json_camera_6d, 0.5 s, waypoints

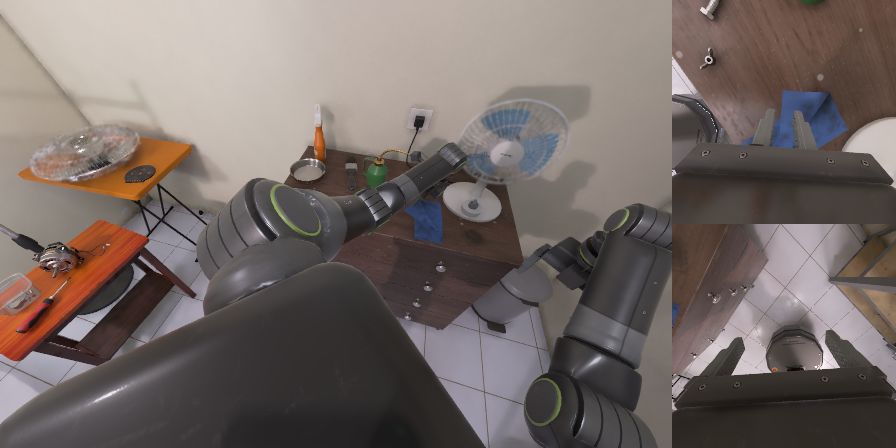R 458 144 514, 0 64 77, 48 68 -56, 110. L 280 -82 831, -14 46 88, 77 -50 39, 24. Camera 1468, 0 -64 -77
{"right": {"position": [0.458, 0.144, 0.514], "rotation": [0.880, -0.367, 0.303, 0.476, 0.675, -0.564], "gripper": 0.110}, "left": {"position": [0.280, -0.082, 0.831], "rotation": [-0.619, -0.733, 0.281, 0.773, -0.505, 0.385], "gripper": 0.024}}

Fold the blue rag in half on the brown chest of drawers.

{"right": {"position": [0.458, 0.144, 0.514], "rotation": [0.879, -0.368, 0.302, 0.476, 0.676, -0.563], "gripper": 0.110}, "left": {"position": [0.274, -0.056, 0.894], "rotation": [-0.635, -0.723, 0.272, 0.759, -0.516, 0.397], "gripper": 0.024}}
